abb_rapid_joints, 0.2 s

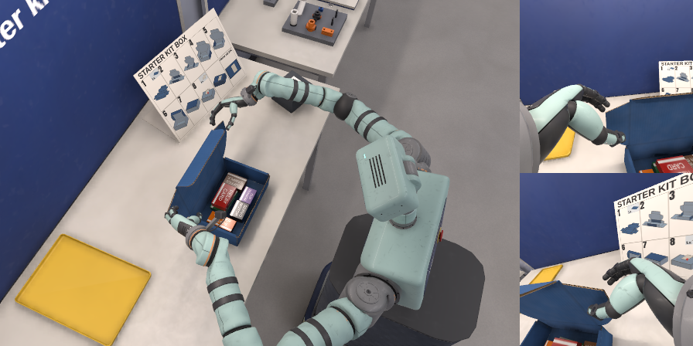R joints 72 52 -27 76 106 -64 78, 705 -159 992, 1 90 -44, 97 -13 -23, 50, tips 12 8 104, 18 71 105, 3 70 105. L joints 107 87 -79 110 84 -40 101, 625 190 1056, 27 -66 -70, -96 -24 -14, 50, tips 13 -8 105, 17 -71 105, 3 -71 105. Torso joints 146. Base. Camera 234 584 2137, 21 -47 -86, -91 -41 0
T_ROB_R: MoveAbsJ [71.8,52.1,-27.5,75.7,105.6,-64.5,78.4], vmax, fine, tool0;
T_ROB_R: g_MoveTo 49.7;
T_ROB_R: Set_thumb [12.5,8.1,104.1];
T_ROB_R: Set_index [17.7,70.6,105.4];
T_ROB_R: Set_middle [3.4,70.3,105.0];
T_ROB_L: MoveAbsJ [106.6,86.8,-79.2,109.9,84.0,-40.1,101.5], vmax, fine, tool0;
T_ROB_L: g_MoveTo 50.4;
T_ROB_L: Set_thumb [12.8,-7.9,104.6];
T_ROB_L: Set_index [17.3,-70.9,105.4];
T_ROB_L: Set_middle [3.3,-70.8,105.4];
Set_torso [145.8];
Set_base [0.0,0.0,0.0];

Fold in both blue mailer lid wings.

T_ROB_R: g_MoveTo 49.6;
T_ROB_R: Set_index [17.7,70.7,105.4];
T_ROB_R: Set_middle [3.5,70.8,105.0];
T_ROB_L: MoveAbsJ [102.6,87.2,-79.2,102.9,101.6,-33.6,83.9], vmax, fine, tool0;
T_ROB_L: g_MoveTo 50.6;
T_ROB_L: Set_thumb [12.9,-7.7,104.6];
T_ROB_L: Set_index [17.3,-71.1,105.4];
T_ROB_L: Set_middle [3.3,-70.2,105.4];
Set_base [-0.1,-0.1,0.0];
